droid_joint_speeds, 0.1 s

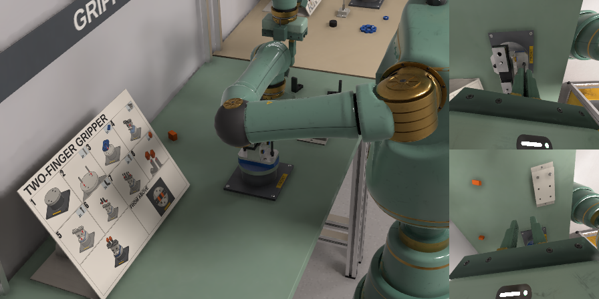R joints 91 50 -85 110 -129 114 -68, 438 -230 1072, 0 0 -100, -100 0 0, 26. L joints 84 16 -91 104 113 -107 16, 389 12 996, 0 0 -100, -96 27 0, 4. Torso joints 397. Base. Camera -87 1283 1923, 35 -74 -58, -92 -39 -6

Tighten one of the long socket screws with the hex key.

[0.00, 0.01, 0.00, 0.00, 0.00, 0.00, 0.00, 0.76, -0.21, -0.01, 0.23, 0.01, -0.02, -0.29, -2.14, 1.00, 0.001, 0.000, 0.000, 0.00]
